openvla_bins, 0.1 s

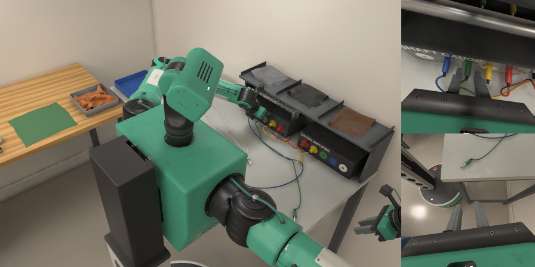R 495 289 1070, -45 37 81, 67 -47 58, 26. L 290 -72 1641, 47 38 80, 64 48 -60, 26. Base. Camera 1891, 0 -77 -64

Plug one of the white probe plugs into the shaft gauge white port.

128 128 128 128 128 128 59 124 126 121 128 128 128 59 128 128 128
